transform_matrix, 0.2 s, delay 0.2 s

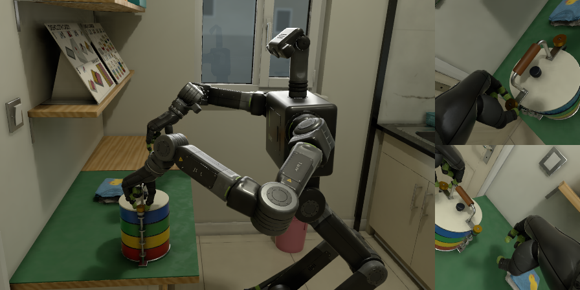R 493 6 280, 11 5 -99, 93 36 12, 18, tips 15 24 124, 16 70 125, 6 44 74, -10 41 66, -21 39 59. L 533 261 202, 1 0 -100, -91 41 -1, 11, tips 19 -28 124, 15 -63 126, 7 -45 62, -10 -43 56, -22 -42 51. Base. Camera 432 1233 700, -11 -94 -31, -99 11 3
right matrix: -0.359 0.926 0.114 0.493 0.933 0.356 0.046 0.006 0.002 0.123 -0.992 0.280; gripper: 0.018; thumb: 0.015 0.024 0.124; index: 0.016 0.070 0.125; middle: 0.006 0.044 0.074; ring: -0.010 0.041 0.066; little: -0.021 0.039 0.059
left matrix: -0.409 -0.913 0.005 0.533 -0.913 0.409 -0.004 0.261 0.001 -0.006 -1.000 0.202; gripper: 0.011; thumb: 0.019 -0.028 0.124; index: 0.015 -0.063 0.126; middle: 0.007 -0.045 0.062; ring: -0.010 -0.043 0.056; little: -0.022 -0.042 0.051
base: 0.000 0.000 0.000

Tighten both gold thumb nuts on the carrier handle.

right matrix: -0.394 0.917 0.059 0.509 0.919 0.393 0.029 0.047 0.004 0.066 -0.998 0.265; gripper: 0.020; thumb: 0.014 0.022 0.125; index: 0.015 0.072 0.125; ring: -0.010 0.040 0.066; little: -0.021 0.039 0.060
left matrix: -0.238 -0.971 0.004 0.531 -0.971 0.238 -0.005 0.262 0.003 -0.005 -1.000 0.201; gripper: 0.018; thumb: 0.019 -0.023 0.124; index: 0.015 -0.069 0.125; ring: -0.011 -0.043 0.056; little: -0.021 -0.041 0.051
